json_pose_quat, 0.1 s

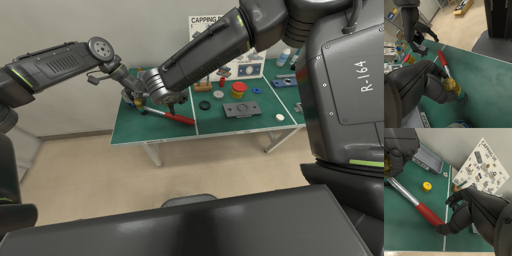R 474 9 111, 0 0 -100, 94 -34 0, 52, tips 12 7 104, 20 72 106, 6 72 105, -8 33 55, -18 33 50. L 536 160 94, 5 13 -99, 34 93 14, 19, tips 12 -17 105, 13 -58 105, 5 -38 53, -9 -36 47, -18 -35 43. Base. Camera 124 -8 489, 54 -7 -84, -13 -99 0
{"right": {"position": [0.474, 0.009, 0.111], "rotation": [0.000, 0.820, 0.573, -0.002], "gripper": 0.052, "thumb": [0.012, 0.007, 0.104], "index": [0.020, 0.072, 0.106], "middle": [0.006, 0.072, 0.105], "ring": [-0.008, 0.033, 0.055], "little": [-0.018, 0.033, 0.050]}, "left": {"position": [0.536, 0.160, 0.094], "rotation": [0.012, 0.175, 0.982, 0.067], "gripper": 0.019, "thumb": [0.012, -0.017, 0.105], "index": [0.013, -0.058, 0.105], "middle": [0.005, -0.038, 0.053], "ring": [-0.009, -0.036, 0.047], "little": [-0.018, -0.035, 0.043]}, "base": [0.000, 0.000, 0.000]}

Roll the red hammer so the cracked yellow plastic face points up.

{"right": {"index": [0.020, 0.072, 0.105], "middle": [0.005, 0.072, 0.105]}, "left": {"position": [0.542, 0.158, 0.093], "rotation": [0.013, 0.174, 0.982, 0.067], "gripper": 0.003, "thumb": [0.014, -0.031, 0.101], "index": [0.014, -0.044, 0.101]}}
